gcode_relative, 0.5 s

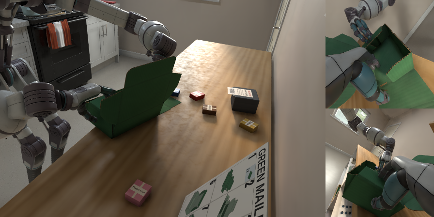R 619 -162 936, 18 48 -86, 29 81 52, 71, tips 21 13 153, 30 103 154, 6 105 155. L 721 46 903, 21 -10 -97, 29 96 -3, 92, tips 22 -4 153, 29 -114 155, 6 -119 154. Base. Camera 1086 -781 1416, -29 80 -52, 92 38 7

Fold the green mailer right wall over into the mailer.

T1 G91 G1 X0.0 Y0.0 Z0.0 A0.0 B0.0 C0.0 S69.3
T1 M100 (middle) 0.2 -1.3 -0.6
T2 G91 G1 X14.9 Y-0.9 Z4.1 A-0.4 B-0.2 C-3.4 S73.5
T2 M100 (thumb) 0.3 -6.6 -0.2
T2 M100 (index) -0.1 8.3 0.0
T2 M100 (middle) 0.1 8.0 0.0
